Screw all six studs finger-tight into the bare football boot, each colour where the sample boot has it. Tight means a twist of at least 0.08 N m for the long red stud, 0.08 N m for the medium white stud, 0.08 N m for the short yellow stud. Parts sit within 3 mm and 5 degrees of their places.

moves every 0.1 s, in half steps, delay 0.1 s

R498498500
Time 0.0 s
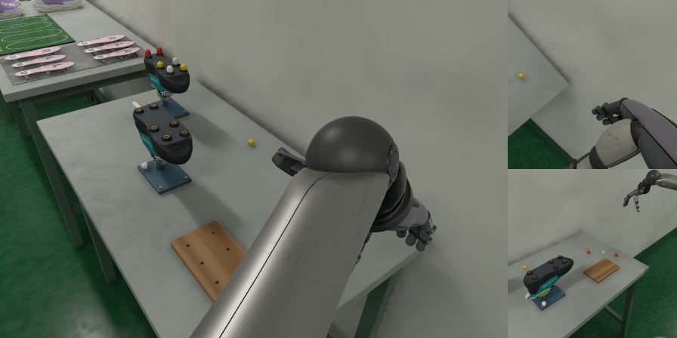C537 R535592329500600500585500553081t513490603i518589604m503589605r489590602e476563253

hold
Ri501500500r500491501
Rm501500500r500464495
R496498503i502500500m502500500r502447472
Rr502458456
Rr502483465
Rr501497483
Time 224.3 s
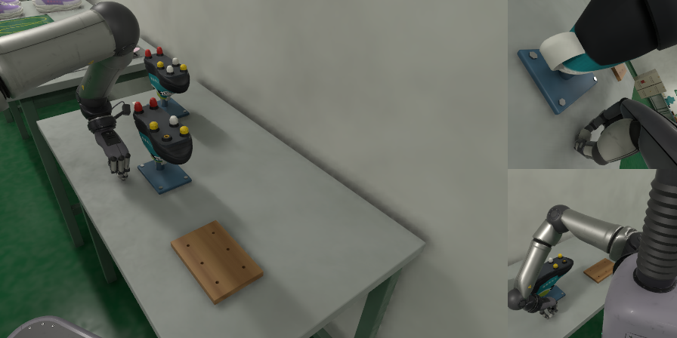C537 R416655443491599492566500425006t514526604i513551605m505537555r492536548e436558424

Rt500498500i500502501
Rt500497500i500503500
hold
Ri500503500
Rt500501500
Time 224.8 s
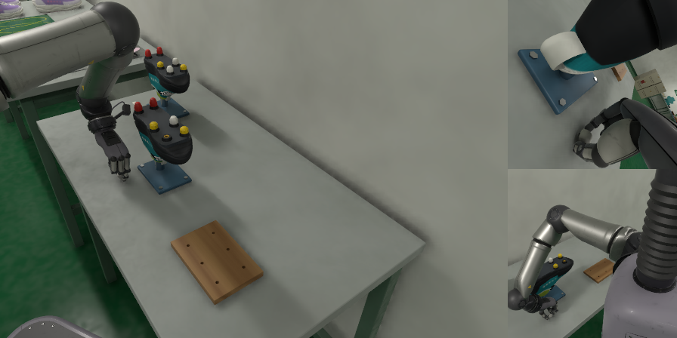C537 R416655443491599492566500425011t513522604i513554605m505537556r492535550e436558424

Rt500497500i500507500m500500501r500499501
Rt500496500i500509500m500499503r500499503
Ri499508500m500499504r500499504
Ri499503500m500500504
R498496500m500500503r500500502
R498490500i500498500m500500502r500500502
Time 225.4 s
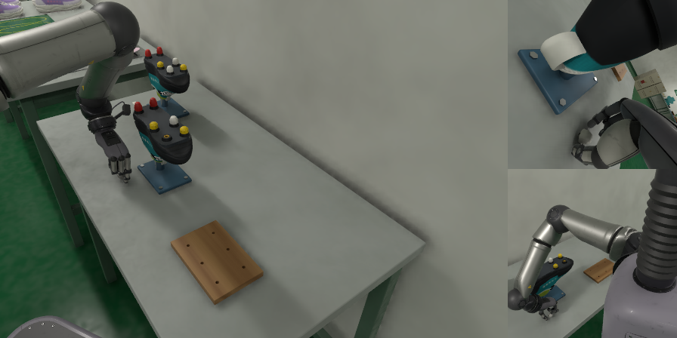C537 R416655443491599492566500425019t513519604i512563605m505537561r492534554e436558424

R498482500500498498500
R497480496503498495500
R493482495509500491500
R491484491516500484500
R488484489521500477500
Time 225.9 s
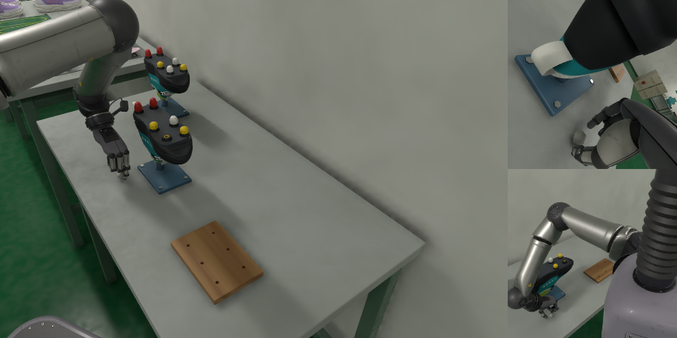C537 R416651443496600497566500425018t513519604i513561605m505536562r492534556e435555423

R486480490524500470500
R485480490526500468500
R485480490526500468500
R486484488524500470500e474488518
R488484489521500475500
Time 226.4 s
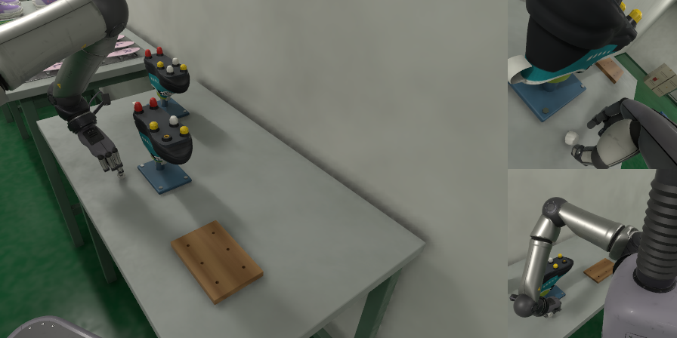C537 R414648441517598514566499425018t513519604i513561605m505536562r492534556e430550427

R491486491516500482500
R491490495510500486500
R494492497507500491500
hold
hold
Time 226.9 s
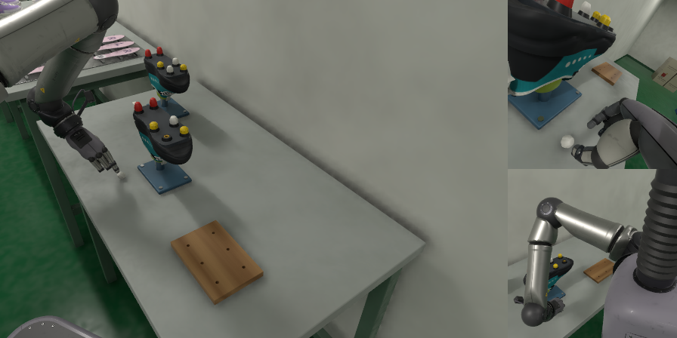C537 R413645440528593524566499425018t513519604i513561605m505536562r492534556e426549429

R498498498
hold
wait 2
Rt499496501i501504501m500500504
Rt499488502i500513502m499504519
Rt500479500i503521500m498523536
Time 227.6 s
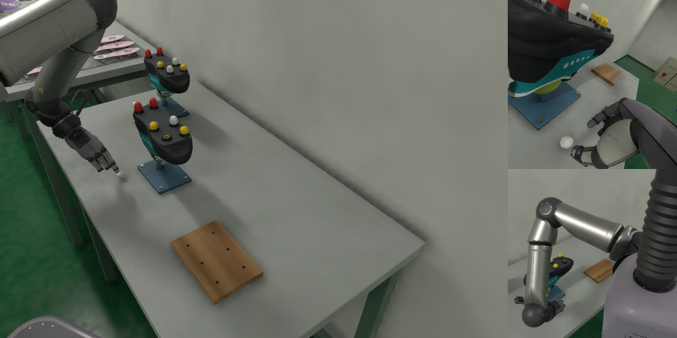C537 R413645440529593524566499425026t512514606i513567607m505536569r492534556e426549429

Rt500477498i507522498m499544537
Rt500483497i505515497m500546522
Ri504507498m502531506
Rt500496499m502515500
hold
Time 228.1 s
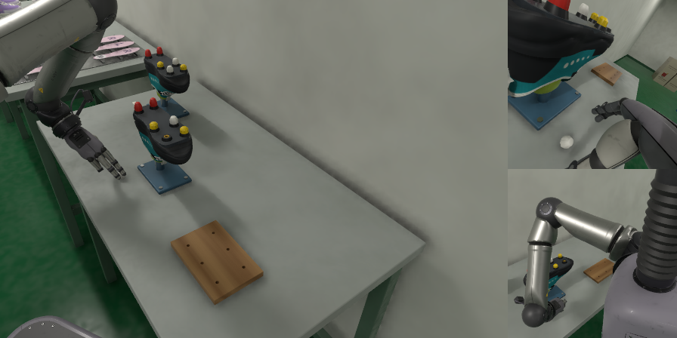C537 R413645440529593524566499425081t512490603i519589604m505588606r492534556e426549429

hold
hold
R496504501503506495500t500504501i500493501m500496499
R494508503509514491500t500512501i500484501m500488499
R492512503512520484500t500513501i500485501m500489500
R492512503514522484500t500512500i500488500m500487500
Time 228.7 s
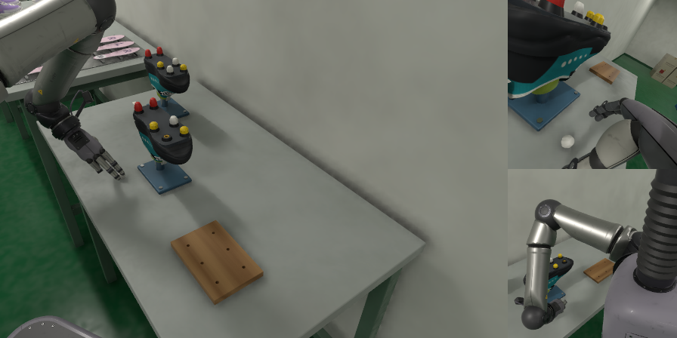C537 R412646441535590526561499421065t512500605i520575605m506580605r492534556e424551431

R494512501512518486500t500512500i500488500m500488500
R496510501509512489500t500513500i500488500m500488500
R498506498505506493500t500513500i500495500m500488500
Ri500495500m500495500
R498500500t500503500m500495500
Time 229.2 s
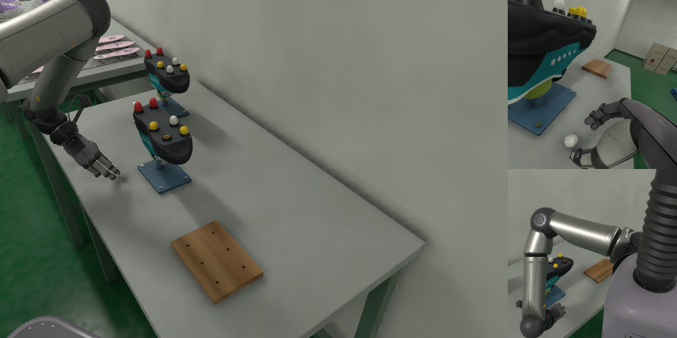C537 R412648441544586528553500415031t512518605i520561605m506563605r492534556e421554433

Rt500499500i500499500m500499500
Rt501504499i500497499m500496499r500500499
Rt500500499i500499500m499500500r500499500
R500504502t500504500i500498500m500498500r500500499
R505510503t500507499i500496500m500497500r500500498
R509518507t501510498i500495499m500495499
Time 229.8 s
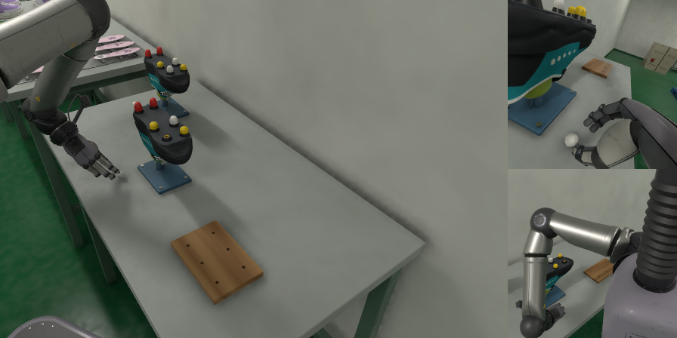C537 R412649441544586528553500415026t513520604i520558605m505560605r492534555e421555434

R511524509t500499500i500501500m500500501r500500501
R511524509t500495501
R509520507t499499502i500498501m500497501
R506514503m500494500
R504510501t500505500i500495500m500494499
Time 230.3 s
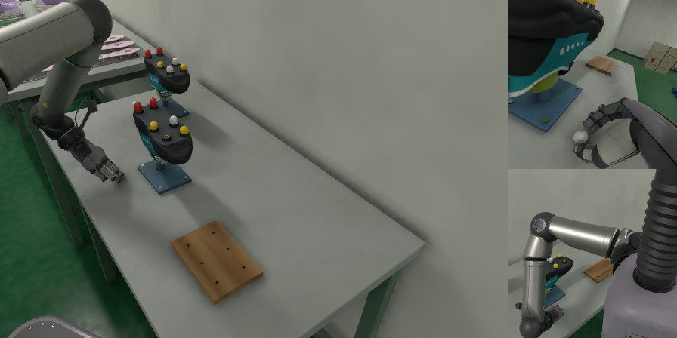C537 R415654443544586527553500415018t512524605i520554606m505555606r492534555e421559434

Rt500506500i500494500m500494500
R500504502t500506500i500494500m500495500
Rt500500499i500499499m500495500
Rt500500499m500495500
Rt501508498i499495498m499499499
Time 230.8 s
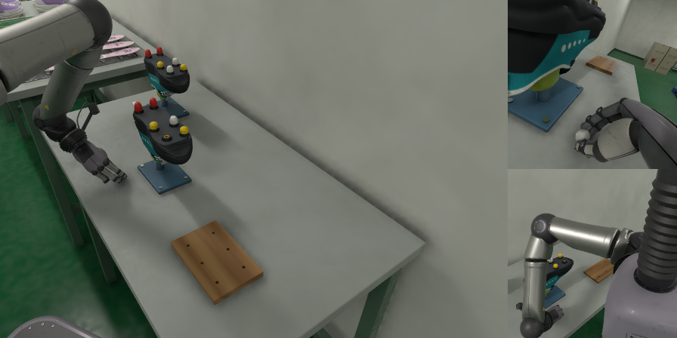C537 R415654443544585527553500415013t512525605i520551605m506549605r492534555e421559434

R500500502t501513497i499493499m499498499r500500498
R504486499498498502500t501516495i499492498m499496498
R507464493494494503500t501514496i499491498r500500497
R514432486486486504500t502511497
R519408477481476507500t502509498i498493498m500496499r500500498
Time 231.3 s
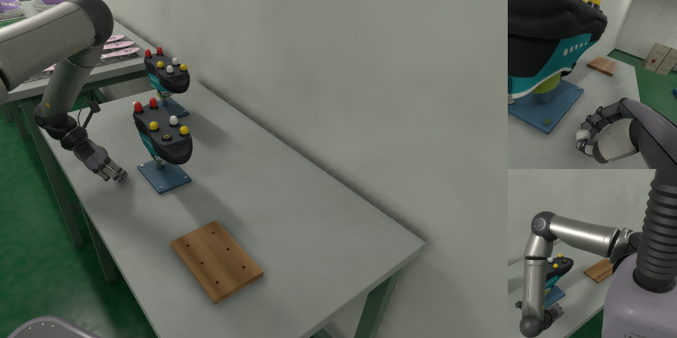C537 R416649442542587526557498418009t512529604i521549606m505550605r492534552e423554432

R524392470475466509500m500496498r500500498
R526384466471460512500t502511497r500500498
R530382470469454512500t502512497i499493498m500495498r500500498
R535382475468452514500t502513496i499492497m500495498r500501498
R546388482470450516500i498492497r500501498
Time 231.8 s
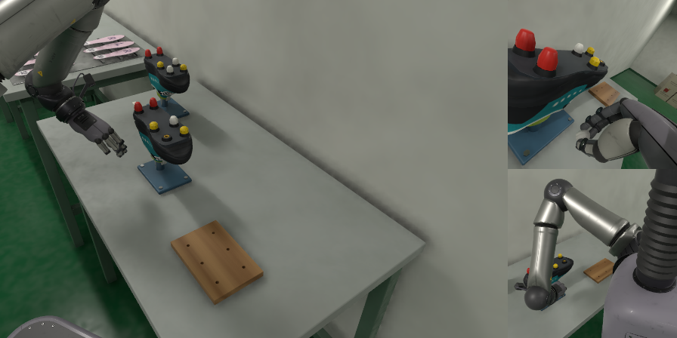C537 R422627436528594518577489438009t512529605i521550606m505549605r492534549e432531415

R559394488472450518500
R575408486474450518500r500501499e561468338
R588426480476452517500
R593450471480456517500
R590470466486462514500
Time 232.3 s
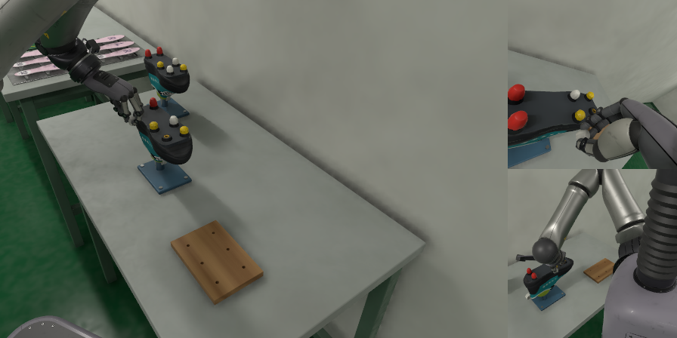C537 R440605431507600505597494476009t512529605i520550606m505549605r492536548e445524379

R576490467489472512500
R559506474493480507500
R538514485495486505500
R523516491
R510512497498496500500t501509497i499493498m500496498r500501499
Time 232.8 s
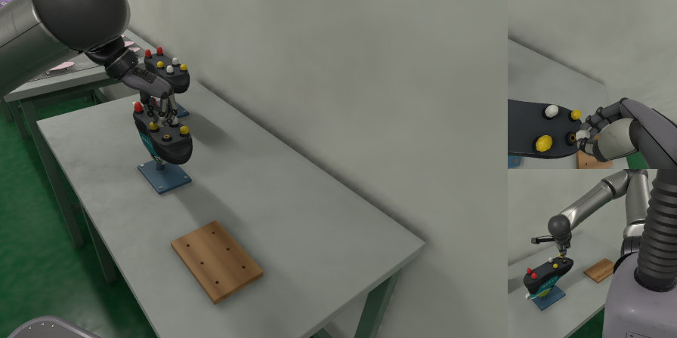C537 R452605425500600500600500492009t512529605i520550606m505549605r492536548e450534360

hold
hold
Ri498494498
hold
hold
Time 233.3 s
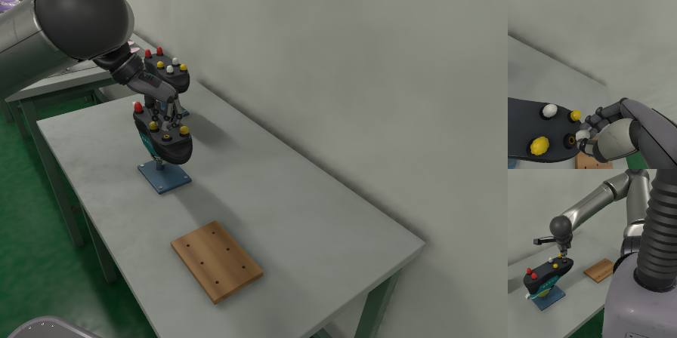C537 R453606425500600500600500493009t512528605i521549606m505549605r492537547e451534360

hold
hold
R498498502
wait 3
R498508500t502512496i498492497m500495497
R498518498t502513496
R498522498m500494497
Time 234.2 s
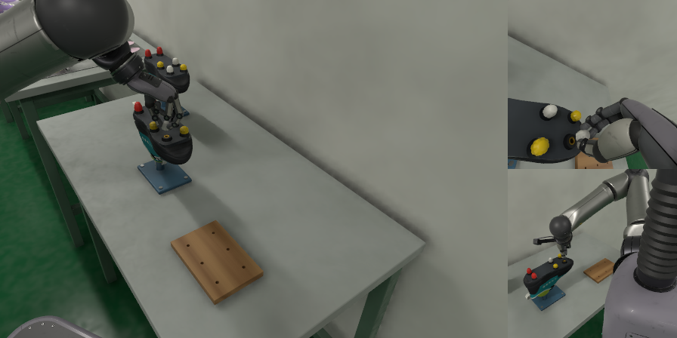C537 R453607425500600500600500493009t512528605i520549606m505549605r492537547e451534361

R498520500
R496516503
R498512502
Rt502516494
Rt502518494i499492497
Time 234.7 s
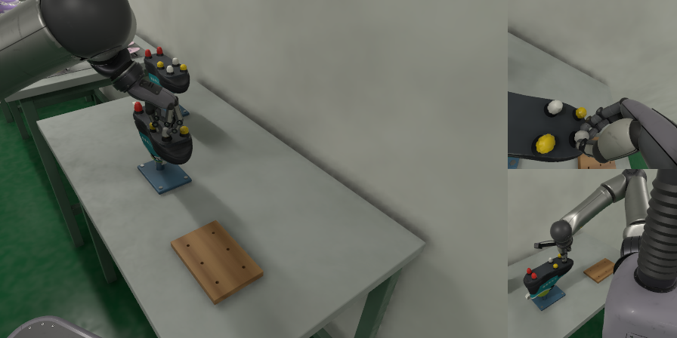C537 R453610425501600500600499493009t512527605i520549605m505548604r492537547e451535362

Rt502520493i499491497m500494498
Rt502519493
hold
R500510502500508502500
R500510502500550502500
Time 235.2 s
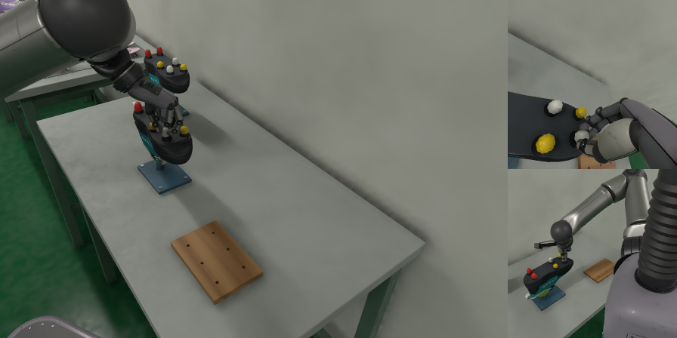C537 R453610425501600500600499492008t512528605i521548605m506548604r492537547e451535362

R500510502500596502500
R498510502498630500500
R498510502498642500500
R498510500498644502500t506519494m499493497
R498510500500644502500
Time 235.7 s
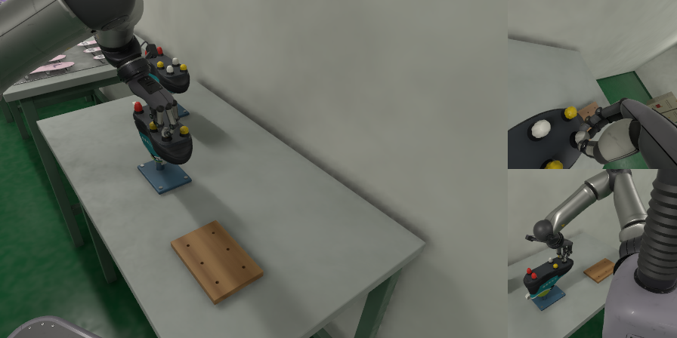C537 R452610425500600500564500423007t509528604i521547605m506549605r492537547e450532380

R498510500500644502500
R498508500500646500500
R498508500500646500500t507519493i497492497m500492496
R498508500500646500500
R498508500500644502500
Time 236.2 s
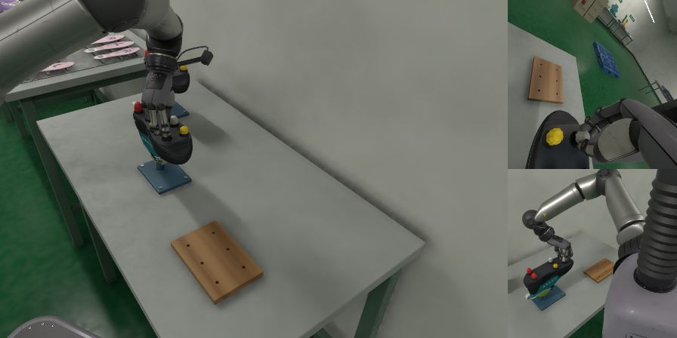C537 R452610426501600501460501408008t510528604i521547605m505549605r492537547e452536382

R500508500500644502500
R500508500498646502500
R500508500498642502500e520578380
R500508500498626500500e515606373
R500508498500606502500t508519493e506642380
